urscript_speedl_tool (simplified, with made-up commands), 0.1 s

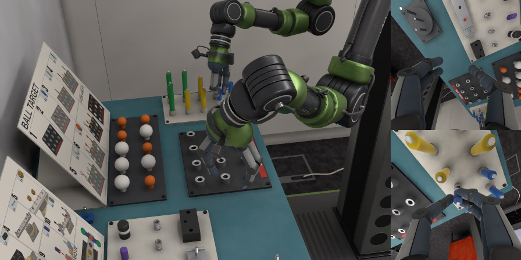R 42 772 1261, -1 100 0, 36 0 93, 5, tips 0 -11 144, 12 11 146, -12 12 146. L 43 636 723, 0 100 0, -90 0 44, 48, tips 0 33 146, 12 -32 147, -12 -32 147. Base. Camera 843, -2 59 81, 100 4 0

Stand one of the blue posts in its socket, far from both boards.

right: speedl(in_tool([-0.097, -0.150, -0.054, 0.00, 0.00, -0.09]), a=5)
right: rq_move(255)
right: set_thumb([0.000, 0.000, 0.000])
right: set_index([0.000, 0.000, 0.000])
right: set_middle([0.000, 0.000, 0.000])
left: speedl(in_tool([0.000, 0.000, 0.000, 0.00, 0.00, 0.00]), a=5)
left: rq_move(157)
left: set_thumb([0.000, 0.000, 0.000])
left: set_index([0.000, 0.000, 0.000])
left: set_middle([0.000, 0.000, 0.000])
set_base([0.000, 0.000, 0.00])
